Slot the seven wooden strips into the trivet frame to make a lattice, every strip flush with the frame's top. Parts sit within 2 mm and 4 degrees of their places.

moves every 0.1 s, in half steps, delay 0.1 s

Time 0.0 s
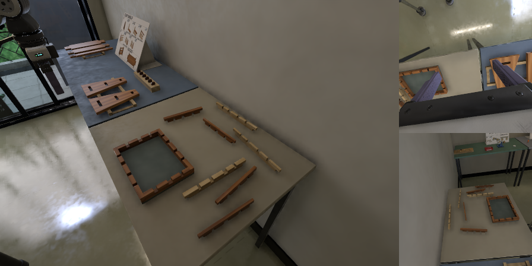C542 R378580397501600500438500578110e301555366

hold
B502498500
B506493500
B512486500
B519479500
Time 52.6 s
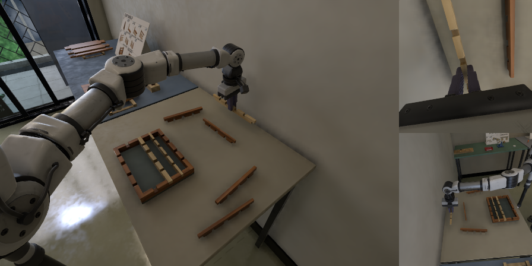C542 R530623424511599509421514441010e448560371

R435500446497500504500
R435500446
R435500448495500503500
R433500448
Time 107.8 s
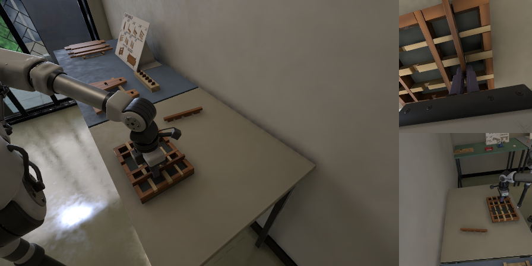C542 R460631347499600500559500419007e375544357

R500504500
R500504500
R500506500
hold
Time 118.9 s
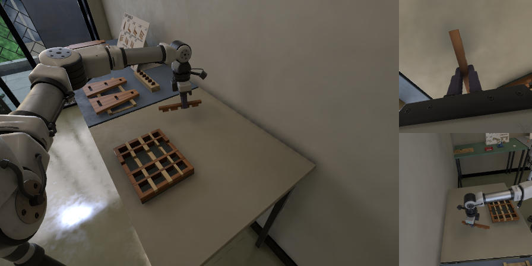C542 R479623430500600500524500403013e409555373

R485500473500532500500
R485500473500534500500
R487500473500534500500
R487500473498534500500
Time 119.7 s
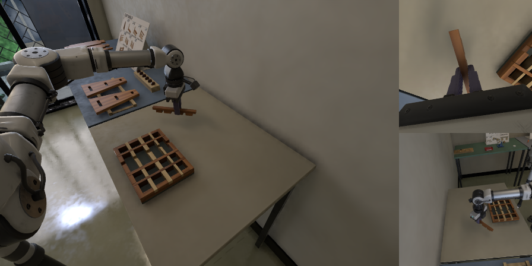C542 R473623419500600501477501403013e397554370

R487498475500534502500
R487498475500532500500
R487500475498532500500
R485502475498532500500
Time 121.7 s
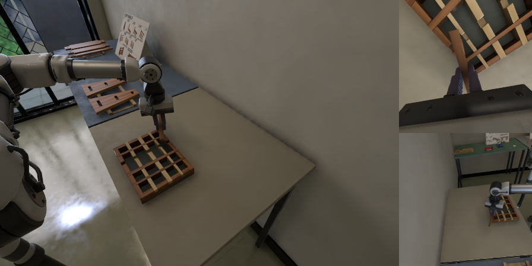C542 R459623391500600501401500485013e375553360

R487502475500532500500
R485502475500532500500
R485502473500532500500
R485500473500534500500e478508486
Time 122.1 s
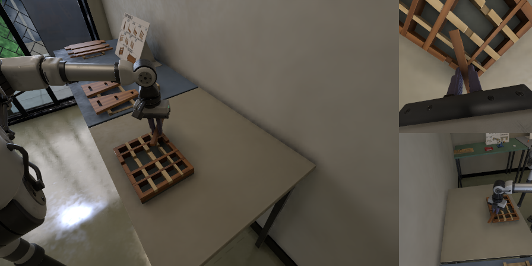C542 R456623386501600501400501508013e371553357

R485500473500534500500
R487500475500534500500
R487498475500534500500
R487498475500534502500
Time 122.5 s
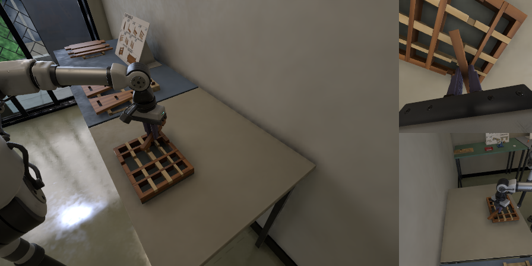C542 R453624380501600501405501532013e367554354

R485498475500532502500
R484498476500532500500
R485500475498534500500
R485500475498534500500
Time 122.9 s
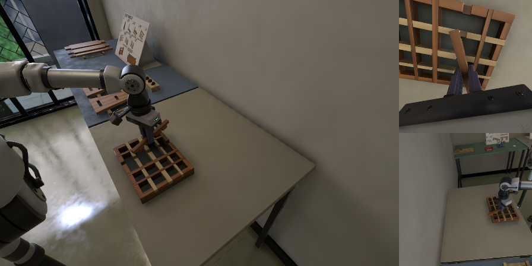C542 R450623375501600501415500553013e364554351

R485502475500534500500
R485500475500532500500
R487502475500528500500
R490504478500524500500
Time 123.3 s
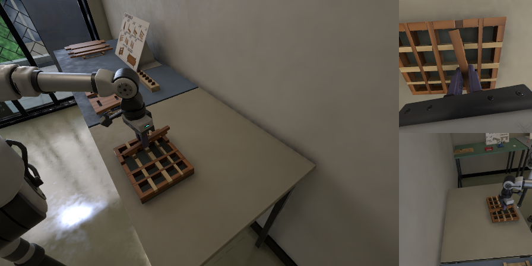C542 R447623370501600500430501572013e360554348

R493514484500518500500
R496522489500512500500
R499522496500506500500
R500514500
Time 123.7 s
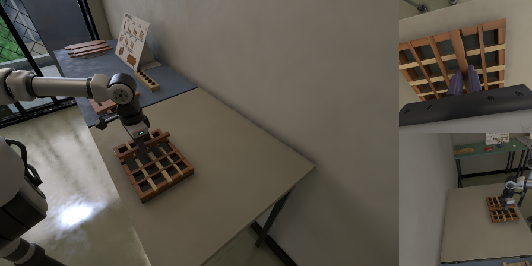C542 R445626366501600500440500580013e358556346

hold
hold
R500500500
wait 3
R500502500
R500504500
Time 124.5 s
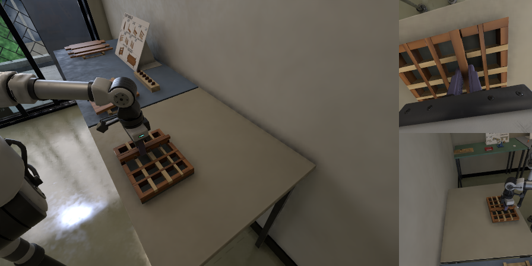C542 R445628366501600500441501581013e358557346

R500506500
R500504502
R500504500
R500506500
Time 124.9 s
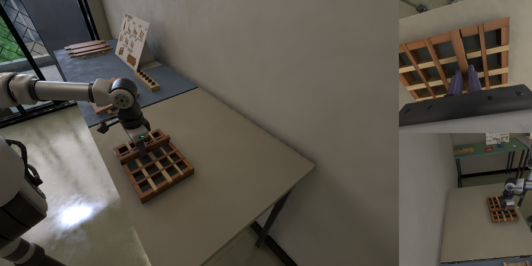C542 R445629366501600500441500581013e358557346

R500508500
R500506500
R498506500
R498506500
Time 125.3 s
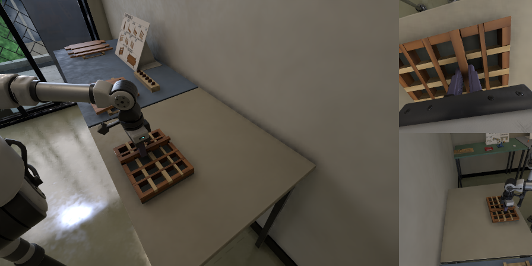C542 R445630366501600500441501581013e358558346

R498506500
R500504500
R500504500
hold
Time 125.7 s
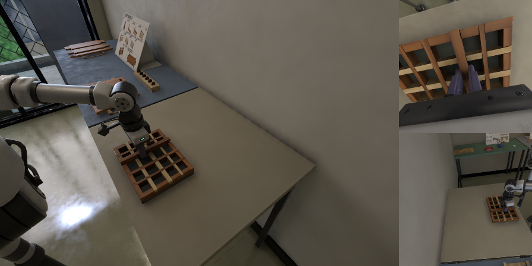C542 R445631366501600500441501581013e358558346

hold
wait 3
R502502502
hold
hold
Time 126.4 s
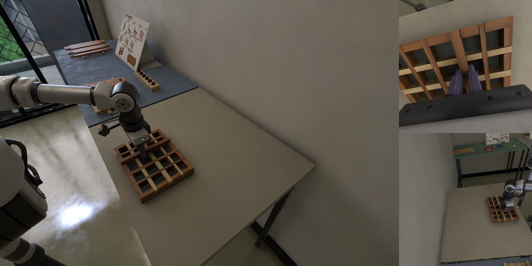C542 R445632367501600500441501581013e358558346

R500502500
hold
R500504500
R500504500500502500500
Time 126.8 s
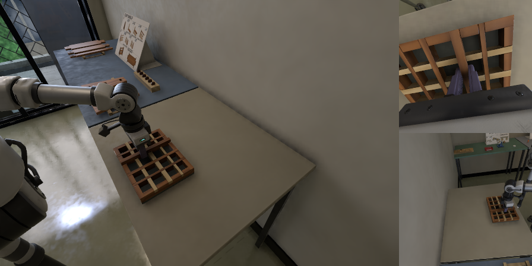C542 R445632367501600500441500581013e358559347

R500506500
R500508500
R500508502
R500506500
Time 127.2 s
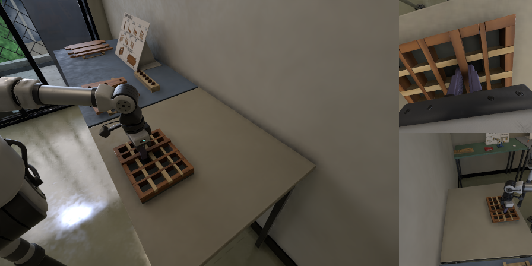C542 R445633367501600500442501581013e358559347

hold
R500506500
hold
R500506500
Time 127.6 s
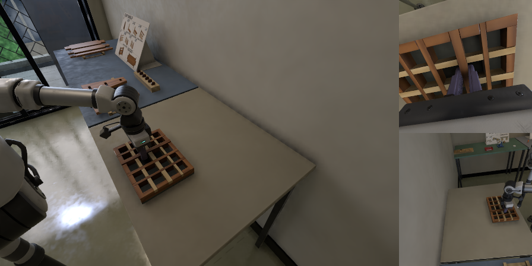C542 R445634367501600500442500581013e358560347

R500504500
R500506500
R500504500
R500506500
R500508500
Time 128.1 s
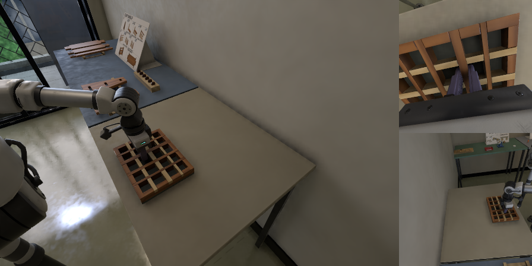C542 R445635367501600500442500581013e359560347

R500500500
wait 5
R500500500500500500515
hold
hold
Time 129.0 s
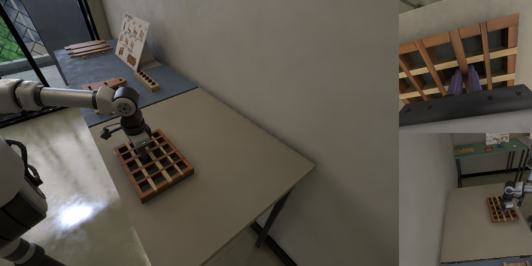C542 R445635367501600500442500581013e359560347

hold
hold
hold
hold
R500496500
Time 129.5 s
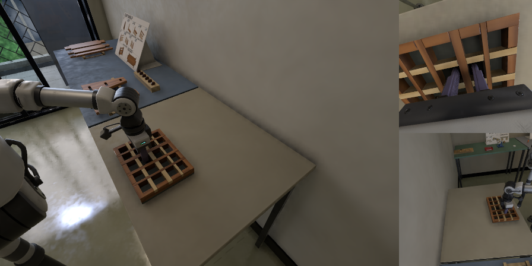C542 R445635367501600500442500581028e359560347

R502492500
R502482500
R502472500
R500460500
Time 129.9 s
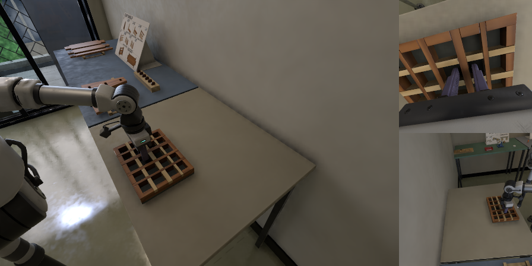C542 R445632367501600500442500581028e359558347

R498452500500500500540
R496440501500500500540
R491432502500500500540
R484424507500500500540
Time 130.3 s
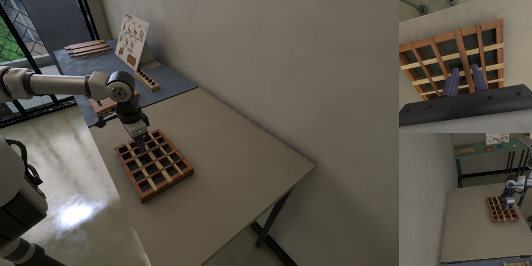C542 R445622367501600500442500581031e358554345

R477422512500500500540
R473422513500500500540
R473428513498500500540
R475438511498500500529
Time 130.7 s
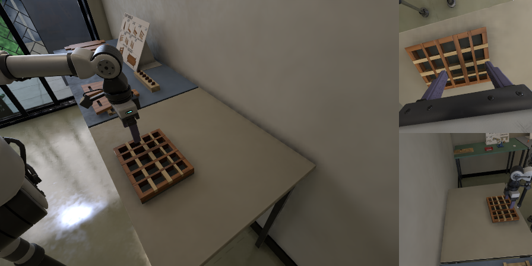C542 R440606369501600501442500581088e355547340

R478448510
R482458509
R486466507
R491476504
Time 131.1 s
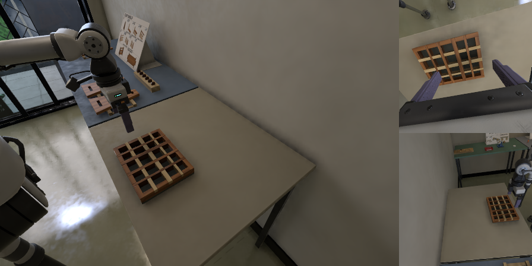C542 R436596371502600500442501581110e353543336

R493484503
hold
R498498500
hold
